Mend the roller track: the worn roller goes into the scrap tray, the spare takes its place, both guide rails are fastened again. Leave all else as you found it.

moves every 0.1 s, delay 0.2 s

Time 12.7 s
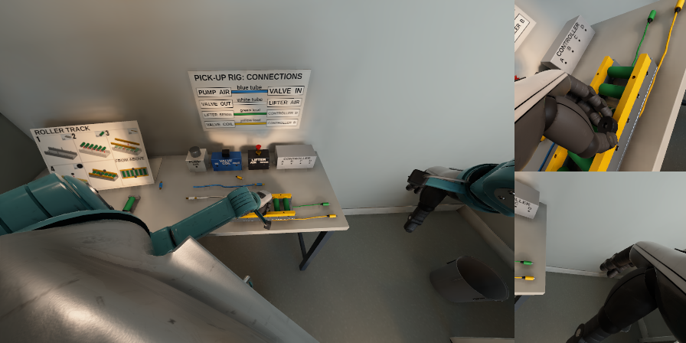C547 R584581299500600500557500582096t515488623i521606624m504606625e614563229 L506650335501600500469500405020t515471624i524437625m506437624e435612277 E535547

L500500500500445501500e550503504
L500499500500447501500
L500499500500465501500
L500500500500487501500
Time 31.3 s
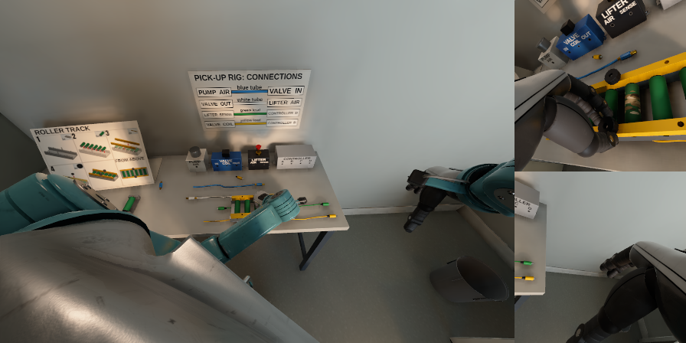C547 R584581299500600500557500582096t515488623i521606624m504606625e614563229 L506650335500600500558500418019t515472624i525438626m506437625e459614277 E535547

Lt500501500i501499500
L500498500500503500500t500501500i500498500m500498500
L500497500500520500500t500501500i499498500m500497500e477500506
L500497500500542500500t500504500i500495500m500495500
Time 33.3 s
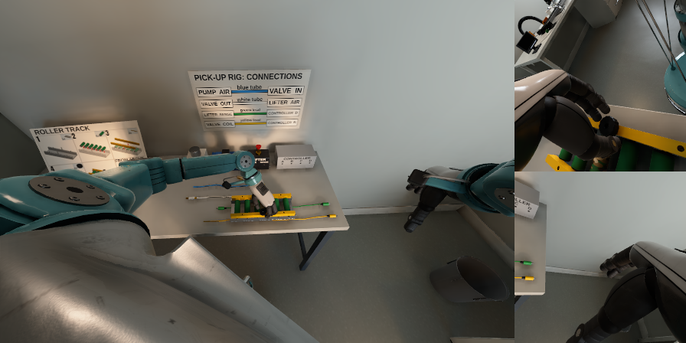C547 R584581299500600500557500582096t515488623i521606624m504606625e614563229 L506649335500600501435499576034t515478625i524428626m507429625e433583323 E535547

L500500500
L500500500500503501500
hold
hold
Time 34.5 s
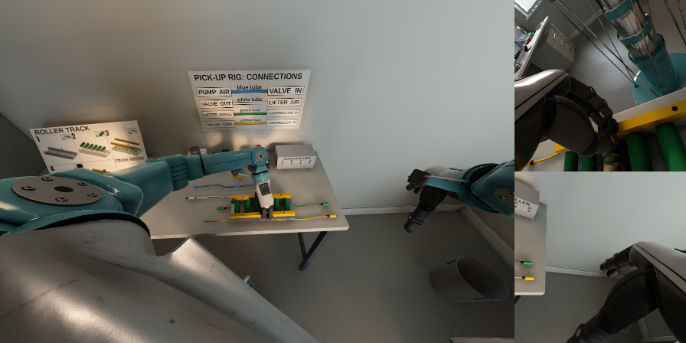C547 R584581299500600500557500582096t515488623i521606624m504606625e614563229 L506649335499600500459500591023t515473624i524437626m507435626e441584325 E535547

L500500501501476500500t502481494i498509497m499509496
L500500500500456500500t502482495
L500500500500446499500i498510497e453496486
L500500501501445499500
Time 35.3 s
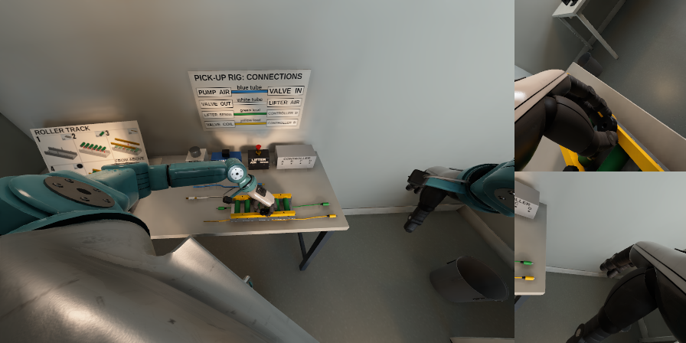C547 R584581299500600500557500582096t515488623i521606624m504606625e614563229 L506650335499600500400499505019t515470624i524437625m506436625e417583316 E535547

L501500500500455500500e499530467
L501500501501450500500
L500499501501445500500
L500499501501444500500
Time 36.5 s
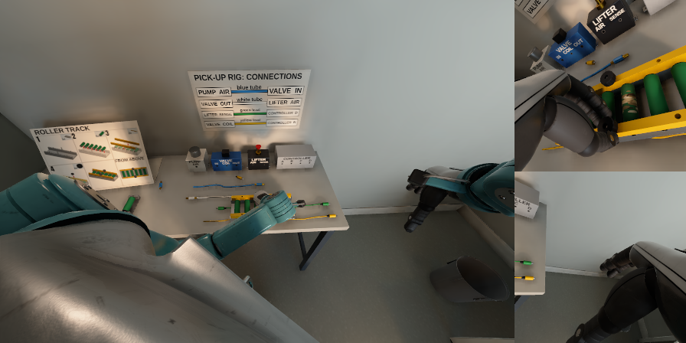C547 R584581299500600500557500582096t515488623i521606624m504606625e614563229 L506649335500600500556500417019t515471624i524437625m506437625e458614278 E535547

hold
L500500500500500500500
Lt501482494i499509497m500507498
hold
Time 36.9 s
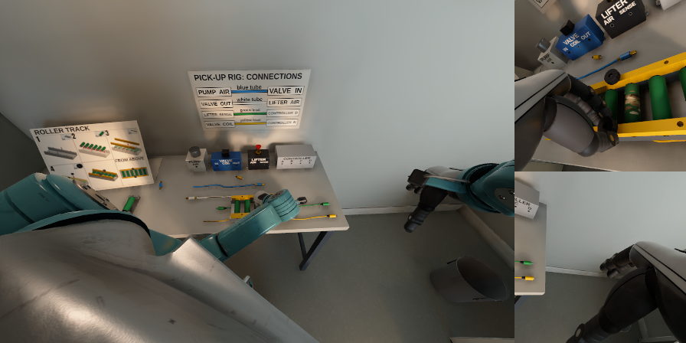C547 R584581299500600500557500582096t515488623i521606624m504606625e614563229 L506649335500600500558500419019t515471624i524437625m506437625e458614278 E535547

hold
L500500500500500500500
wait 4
L499500500500501500500t500492498i499504499m500503499
L499499500500502500500t500501500i500499500m500499500
L499498500500503501500
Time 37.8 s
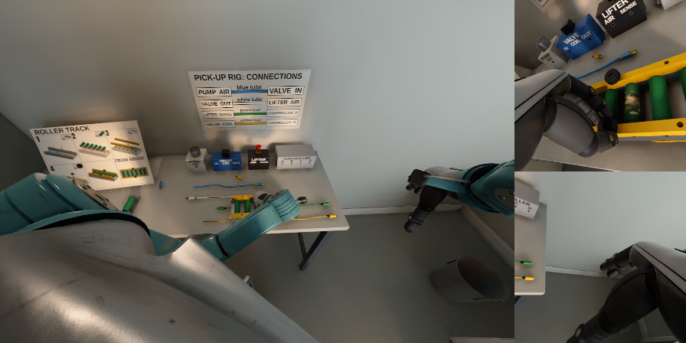C547 R584581299500600500557500582096t515488623i521606624m504606625e614563229 L506649335500600500558500419019t515471624i524437625m506436625e458614278 E535547

L500498500500506500500t500501500i500498500m500498500
L500497501500524500500t500501500i500498500m500498500
L500497501500544500500t500502500i500497500m500497500
L499498500500554500500t499505500i500494500m500495500e438490519
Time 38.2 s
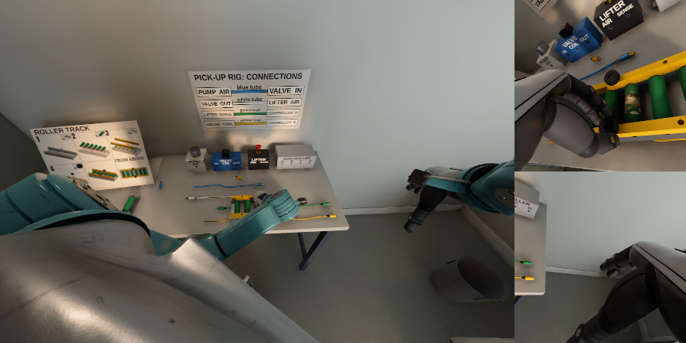C547 R584581299500600500557500582096t515488623i521606624m504606625e614563229 L506649335500600500550500413024t515474625i524435625m506434625e453614279 E535547

L500499499500557500500t499505500
L500500499499557500500t500502500
L501500499499557500500m501499500
L501500499499557499500t500499500e457458546
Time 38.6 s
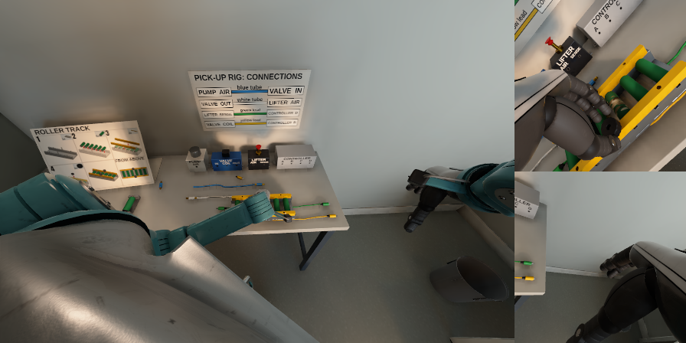C547 R585581299500600500557500582096t515488623i521606624m504606625e615563229 L506648335499600501474500404034t515479625i524429625m506429625e429607289 E535547

L500500500498556499500
L499499501498551499500
L500499501499547499500i499500500
L500499501499545499500
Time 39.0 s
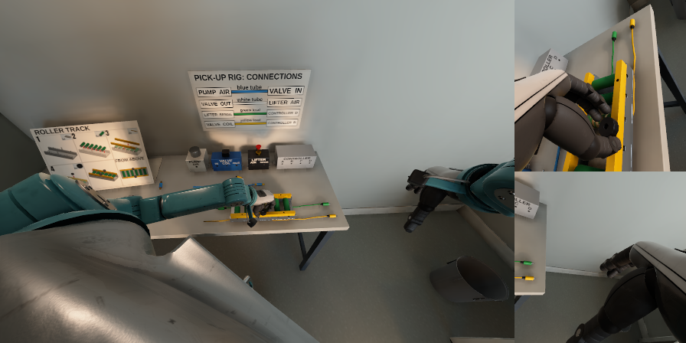C547 R585581299500600500557500582096t515488623i521606624m504606625e615563229 L506649335498600501411499454034t515478625i524429625m507429625e415590308 E535547

L499499502499544500500
L500499502499545500500
L501499501499550500500
L501499500499554499500
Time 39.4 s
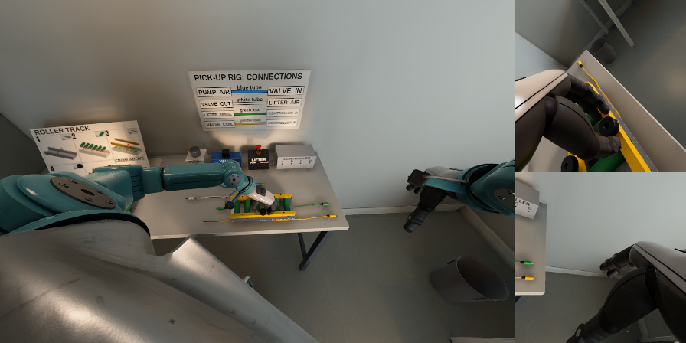C547 R584581299500600500557500582096t515488623i521606624m504606625e615563229 L506649335498600501404498528034t515478625i523429625m507429625e420582319 E535547

L501501500499556500500
L501502500499553501500
L501501500499533501500
L501499500499512501500
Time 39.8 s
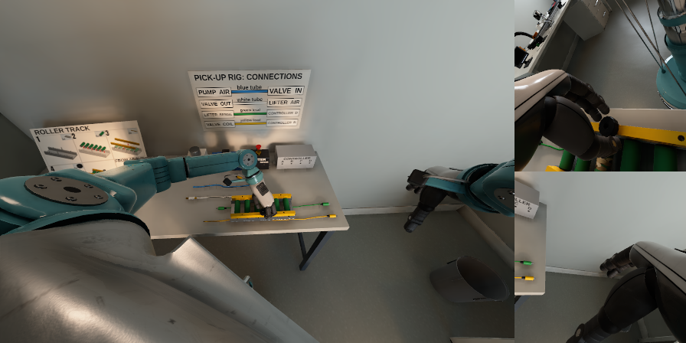C547 R584581299500600500557500582096t515488623i521606624m504606625e614563229 L506649335500600501445499583034t515478625i523429625m507429625e439583325 E535547

hold
L500500500
L500501500t500496500i500503500m500503500
L500502500t500494500i500505500m500505500
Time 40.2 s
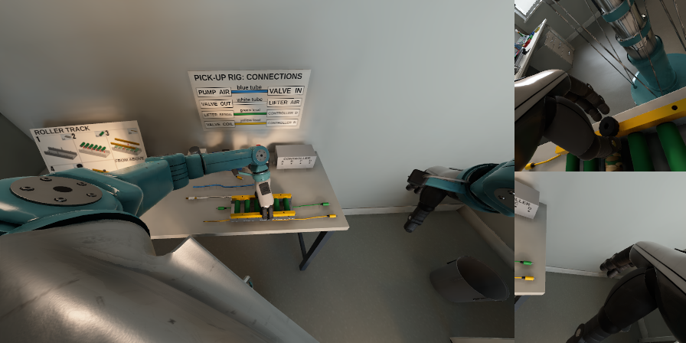C547 R584581299500600500557500582096t515488623i521606624m504606625e615563229 L506649335500600500462500593034t515478625i523429625m507429625e442583326 E535547

L500502500500499500500t500494500i500505500m500505500
L500501500500498500500t500495500i500505500m500506500
L500501500500498500500t500500499i500505500m500506500
L500501500500498500500t500499500i500501500m500501500
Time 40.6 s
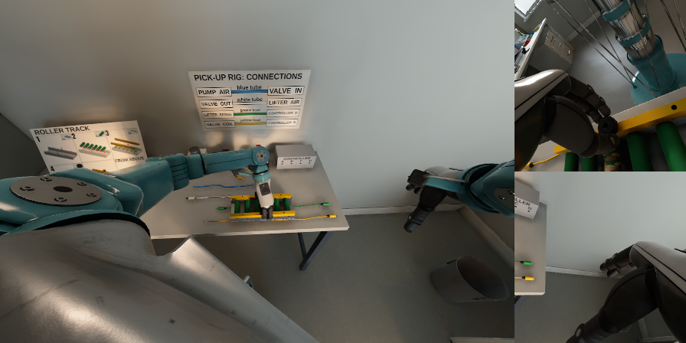C547 R584581299500600500557500582096t515488623i521606624m504606625e614563229 L506649335499600500462500592024t515473625i523434626m507434626e442583326 E535547

Lt501491498i500503499m499503498
L499500501501498500500t501484496i499505498m499506497
L500500500500495500500t502480494i499508497m499509496
L500500500500476500500t501484496i499507498m500508497
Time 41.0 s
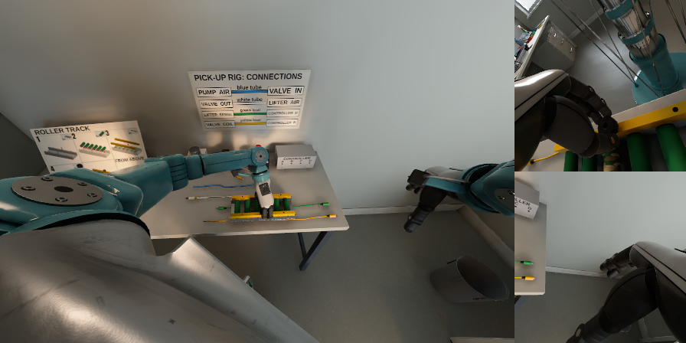C547 R584581299500600500557500582096t515488623i521606624m504606625e614563229 L506649335499600500459499591021t515471624i524436625m506435625e441583325 E535547

L500500500501456500500t501488497i499505499m500507498
L500500500501446499500t501487496
L500501501500445499500t501485496i499507498m500508497e457494486
L500501501500449499500t502483495i499508498m500509497e466496485
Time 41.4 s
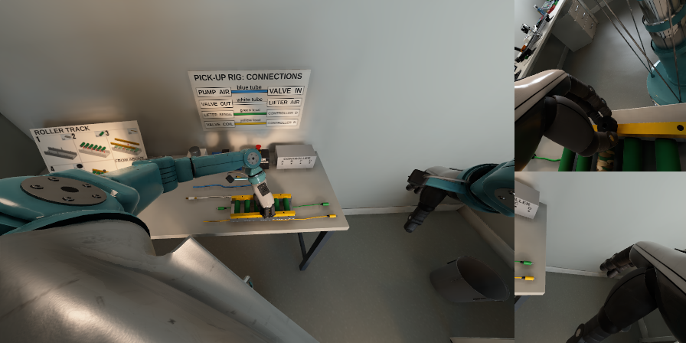C547 R585581299500600500557500582096t515488623i521606624m504606625e614563229 L506649335499600501424498565021t515471624i524436625m506435626e427584321 E535547

L500500500500453499500m499510496
L500500500501455499500t502482494i499508497
L500500500500456500500e490520475
L501500500500455500500
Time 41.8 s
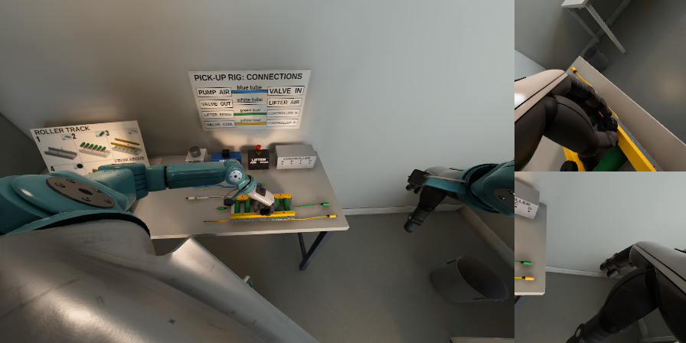C547 R584581299500600500557500582096t515488623i521606624m504606625e614563229 L506650335499600500400499496020t515471624i524436625m506435625e416584314 E535547

L501500501501450500500
L500500501501446499500
L500500501501444499500
L500500501501443500500
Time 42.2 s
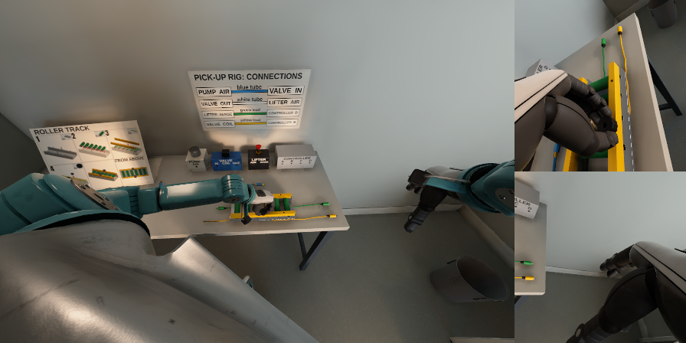C547 R584581299500600500557500582096t515488623i521606624m504606625e615563229 L506649335499600500426499432020t515471624i524437625m506436625e419599299 E535547

L500500501500443501500
L500500501500444501500e561522473
L500500501500444501500
L500499501500448501500
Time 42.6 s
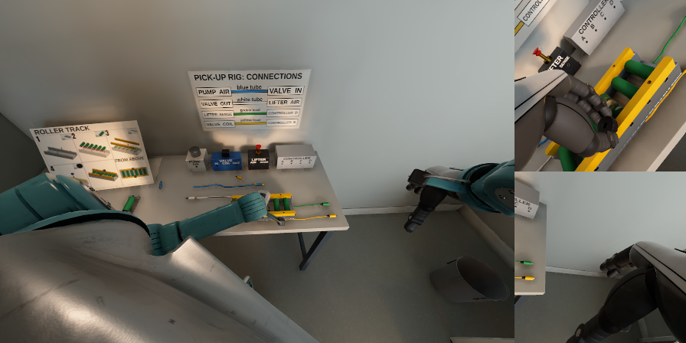C547 R584581299500600500557500582096t515488623i521606624m504606625e614563229 L506649335501600500501500400020t516471624i524437625m506436625e441612283 E535547

L500498500500467501500
L500497500
L500498500500498501500
Lt500483495i499506499m500507497
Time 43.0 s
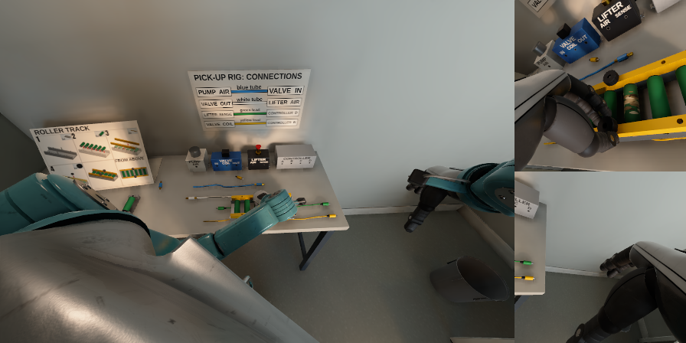C547 R584581299500600500557500582096t515488623i521606624m504606625e614563229 L506649335501600500557500418020t516471624i524437625m506436625e457614279 E535547

Lt500481495i498507499m500508497
Li498507498
L500499500t500487497i499505499m500506498
L499495500
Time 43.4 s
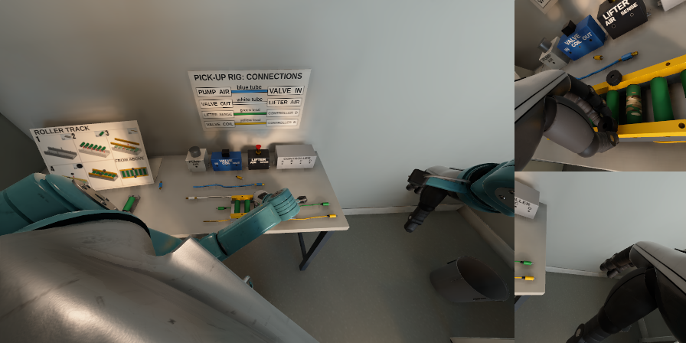C547 R584581299500600500557500582096t515488623i521606624m504606625e614563229 L506648335500600500558500418020t515471624i524437625m506436625e458614279 E535547

L498490500500501500500
L492484502500504500500i499505498e490499507
L484482503500507500500
L469487506500514500500
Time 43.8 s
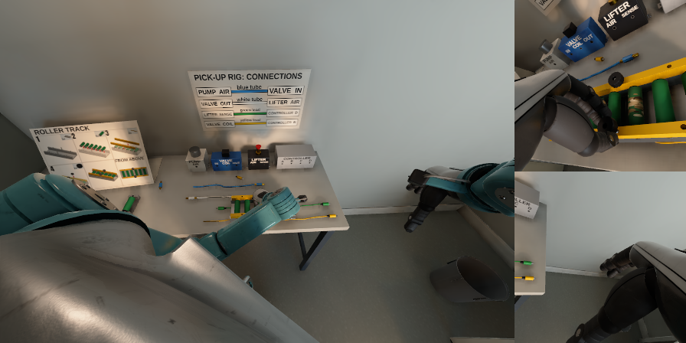C547 R584581299500600500557500582096t515488623i521606624m504606625e614563229 L505645335500600500557500418021t515471625i524436626m506435626e456613280 E535547

L454494509500520500500t501486496m500507497
L445498512500526500500
L442500513500530501500t501484495i499506498e412472501
L441500513500533501500t502483495i499508498m500509497
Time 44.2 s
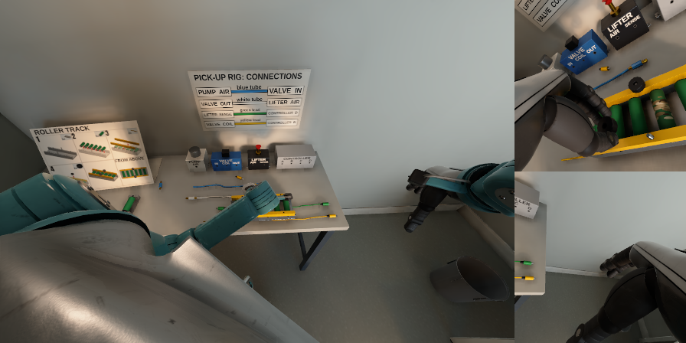C547 R584581299500600500557500582096t515488623i521606624m504606625e614563229 L490641339500600500536500407021t515471624i523436625m506435625e432611280 E535547

L441500512499534500500t502482494m500509496
L442499511499533500500
L445500511500532499500e440428498
L451510511500529499500e462442498
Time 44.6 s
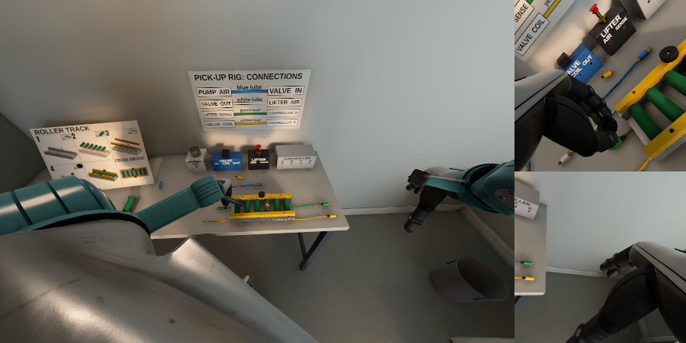C547 R585581299500600500557500582096t515488623i521606624m504606625e615563229 L464641344499600500487500401020t515470624i524436625m507435625e395587281 E535547

L457521510500526499500e478453508
L471530507500520500500
L486535504500514500500
L495533502500508500500
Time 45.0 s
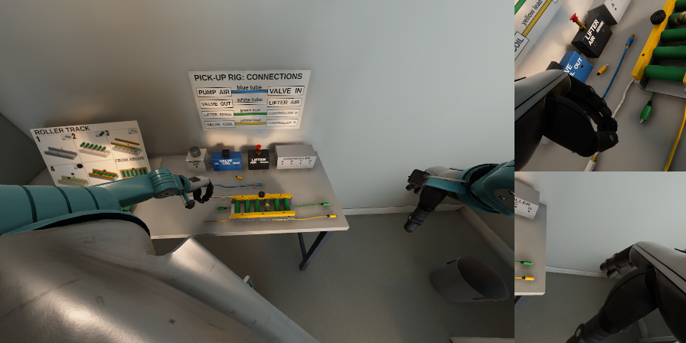C547 R584581299500600500557500582096t515488623i521606624m504606625e615563229 L444647348500600500448500415020t515470624i524436625m507435625e384566285 E535547

L499528500
L500520499
L501514499
L501508499t501486496i499507498m499509497
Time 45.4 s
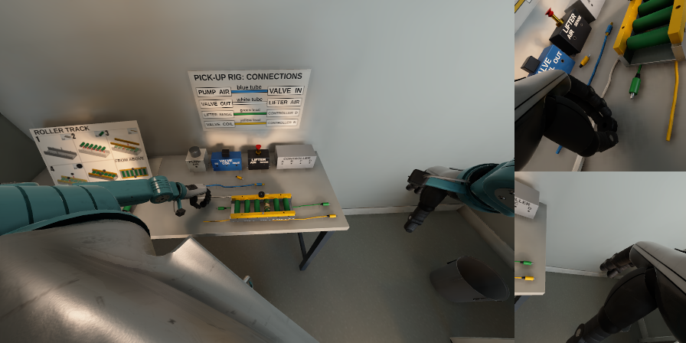C547 R584581299500600500557500582096t515488623i521606624m504606625e614563229 L442660349500600500439500420020t515470624i524436625m507435625e387570289 E535547

Lt501489497i499506498m499507497
L500500500
hold
Lt501488497
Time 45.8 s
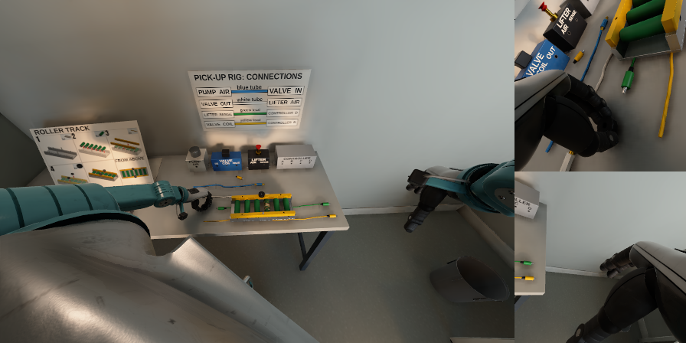C547 R584581299500600500557500582096t515488623i521606624m504606625e614563229 L442663349500600500440500420020t515471624i524436625m506435625e387571288 E535547

Le499494506
Le499486514
Le500485516
Le501486515
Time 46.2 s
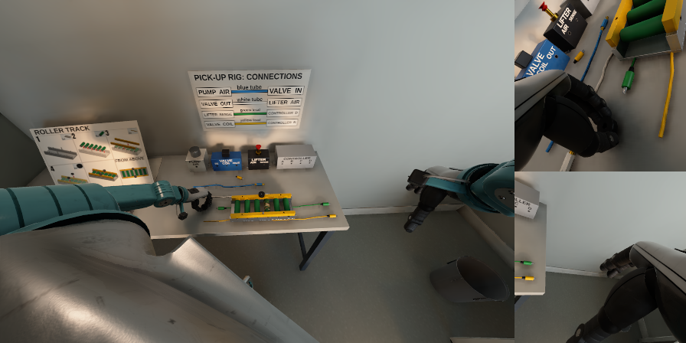C547 R584581299500600500557500582096t515488623i521606624m504606625e614563229 L442663349500600500440500420021t515471624i524437625m506435625e387568291 E535547

Le502488515
Le502487514
Le503489513
Le503490512
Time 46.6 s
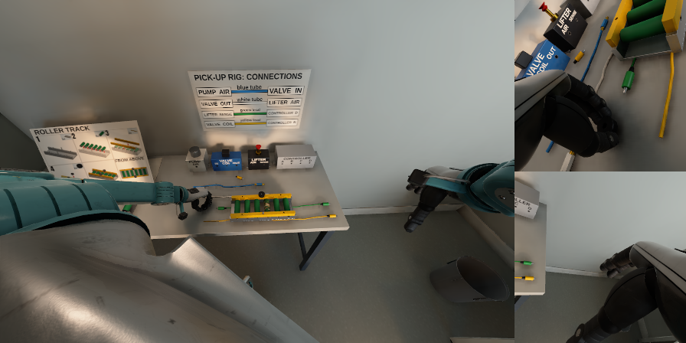C547 R584581299500600500557500582096t515488623i521606624m504606625e614563229 L442663349499600500439500420021t515471624i524437625m506435625e388563298 E535547

Le504492512
Le503491510
Le504491511
Le505491512
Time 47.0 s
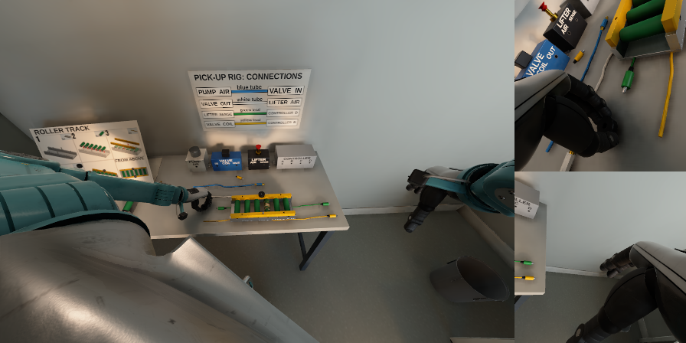C547 R584581299500600500557500582096t515488623i521606624m504606625e614563229 L442663349499600500439500420021t515471624i524437625m506435625e390560302 E535547

Lt501491498i499503499m500504499e504493509
Lt500498500i500501500m500501500
L499499500t500501500i500499500m500499500
Lt500501500i500499500m500499500
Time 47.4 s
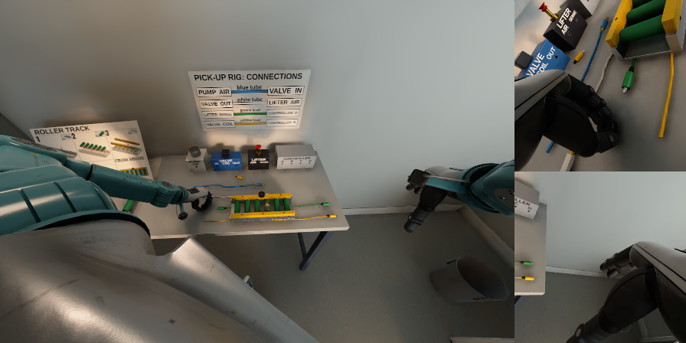C547 R584581299500600500557500582096t515488623i521606624m504606625e614563229 L442663349499600500439500420022t515472625i523436625m506435625e391557306 E535547

Lt500502500i500498500m500498500
Lt500502500i500497500m500497500
Lt500507500i500493500m500493500
hold
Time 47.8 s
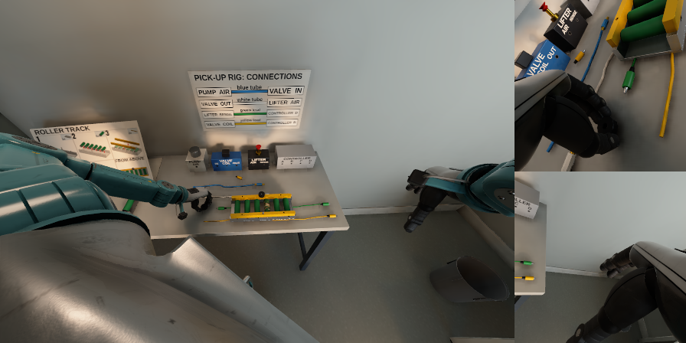C547 R584581299500600500557500582096t515488623i521606624m504606625e614563229 L442663349500600500440500420026t515474625i524434625m506433625e391557306 E535547

Lt500504500i500495500
hold
hold
hold
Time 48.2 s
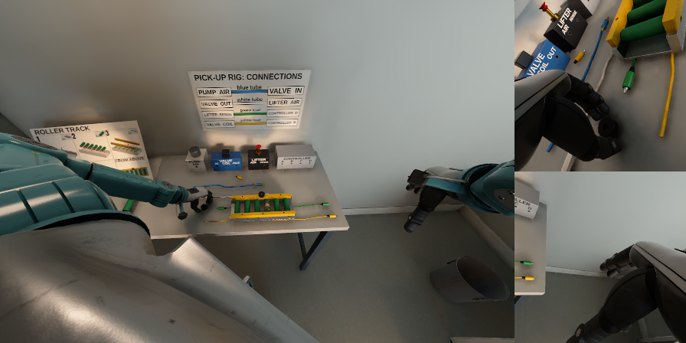C547 R584581299500600500557500582096t515488623i521606624m504606625e614563229 L442663349500600500440500420038t515480625i524427625m506427625e391557306 E535547

L500497500
L500488500
L500476501501503500500
L502464502501512500500
L508460504500521499500
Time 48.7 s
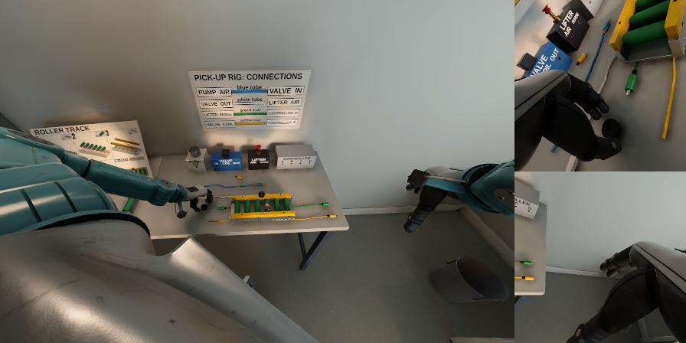C547 R585581299500600500557500582096t515488623i521606624m504606625e615563229 L442657349499600501438500421039t515480625i524427625m506427625e391550308 E535547

L517466513499527500500
L521474522499529501500
L529482527499532500500
L538491529499536500500e507562499
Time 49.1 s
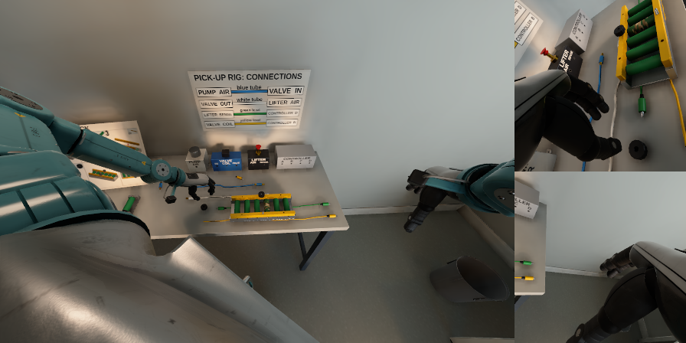C547 R584581299500600500557500582096t515488623i521606624m504606625e614563229 L448643354499600501414500449039t515480625i524427625m506427625e393539313 E535547

L541499529500539501500e526576508
L554500525500546500500
L561500515499548500500
L563499502500548501500
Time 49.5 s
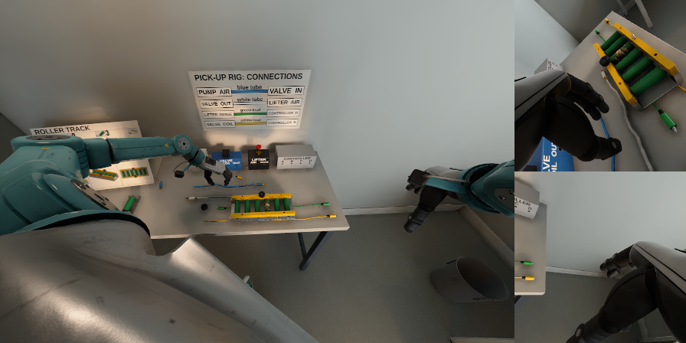C547 R584581299500600500557500582096t515488623i521606624m504606625e615563229 L466641366500600501400500505039t515480625i524427625m506427625e404568316 E535547

L561498491500545501500
L553498483500538500500
L545500480500531500500
L536502481500523501500
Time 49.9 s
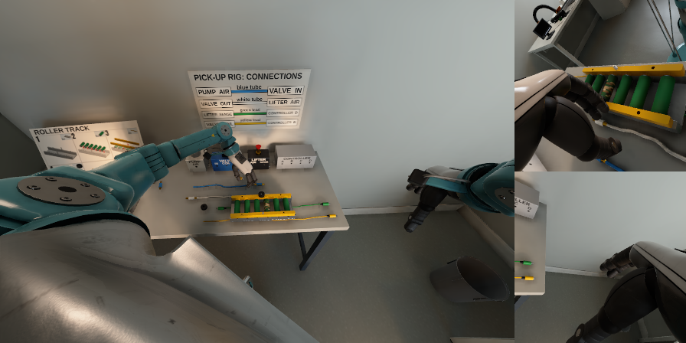C547 R584581299500600500557500582096t515488623i521606624m504606625e614563229 L494640362500600500428500569039t515480625i524427625m506427625e434578328 E535547

L529504485500516500500
L518509491500510500500
L508511495500505500500
L502507498
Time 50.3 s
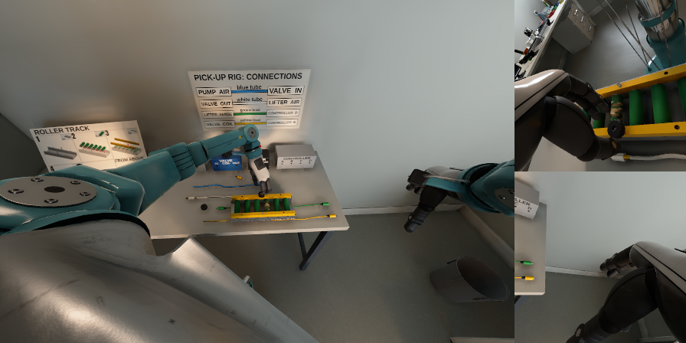C547 R584581299500600500557500582096t515488623i521606624m504606625e614563229 L504642357500600500444500583039t515480625i524427625m506427625e448579329 E535547

L500503500
hold
hold
L500506500
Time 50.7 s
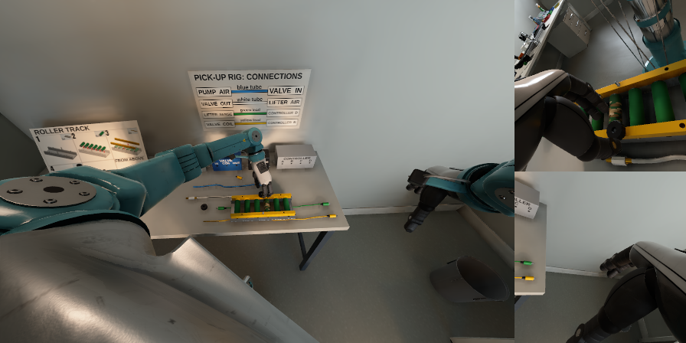C547 R584581299500600500557500582096t515488623i521606624m504606625e614563229 L505644357500600500445500584039t515480625i524427625m506427625e450579329 E535547

L500512500
L500513500
L500510500
L500506500
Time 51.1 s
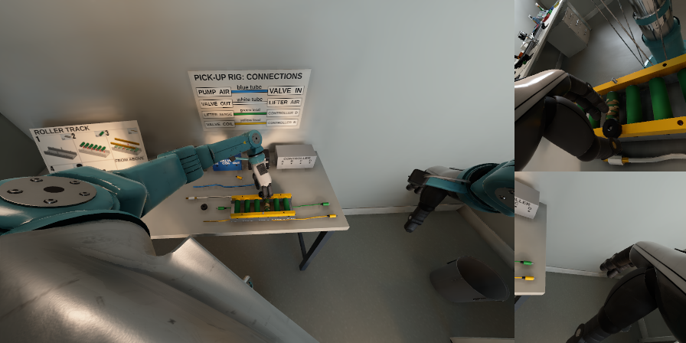C547 R584581299500600500557500582096t515488623i521606624m504606625e614563229 L505648357500600500445500584039t515480625i524427625m506427625e452580328 E535547

hold
hold
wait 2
Le499492505
Le498486508
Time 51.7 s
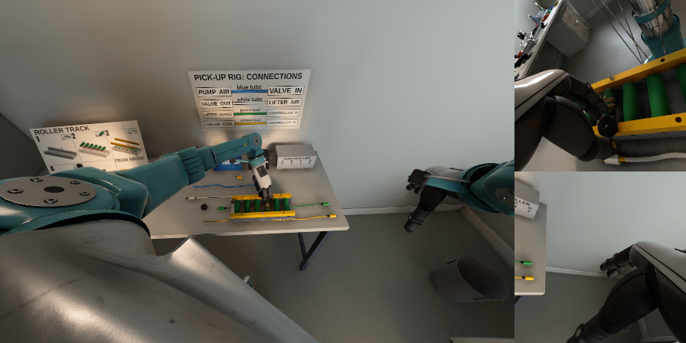C547 R584581299500600500557500582096t515488623i521606624m504606625e614563229 L505650357500600500445500584039t515480625i524427625m506427625e452581328 E535547

Le498486508
Le499487508
L500500500e500487508
Le501487507
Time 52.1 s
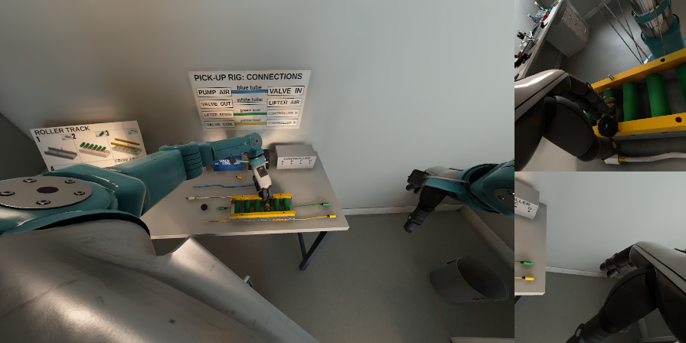C547 R584581299500600500557500582096t515488623i521606624m504606625e614563229 L505650357500600500445499584039t515480625i524427625m506427625e452575331 E535547

Le503487506
Le504487506
Le504487506
Le505487506
